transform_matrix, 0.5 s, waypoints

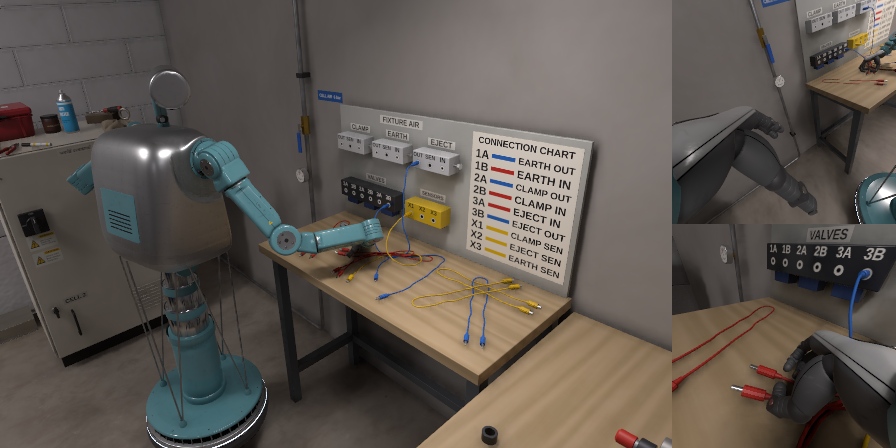R 416 -448 -3, -10 56 -82, 99 17 0, 11, tips 17 29 106, 18 65 108, 6 43 74. L 306 350 230, -17 -38 -91, -91 42 0, 96, tips 15 12 123, 21 -106 124, 4 -106 125. Base. Camera -813 -1308 790, 73 55 -41, 58 -81 -6
right matrix: -0.139 0.985 -0.101 0.416 0.807 0.172 0.564 -0.448 0.573 -0.003 -0.819 -0.003; gripper: 0.011; thumb: 0.017 0.029 0.106; index: 0.018 0.065 0.108; middle: 0.006 0.043 0.074
left matrix: -0.380 -0.908 -0.175 0.306 -0.823 0.418 -0.384 0.350 0.422 -0.002 -0.907 0.230; gripper: 0.096; thumb: 0.015 0.012 0.123; index: 0.021 -0.106 0.124; middle: 0.004 -0.106 0.125
base: 0.000 0.000 0.000

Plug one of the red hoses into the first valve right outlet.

right matrix: -0.143 0.984 -0.106 0.416 0.805 0.178 0.566 -0.445 0.576 -0.004 -0.817 0.000; thumb: 0.017 0.027 0.107; middle: 0.006 0.044 0.074
base: 0.000 -0.001 0.000
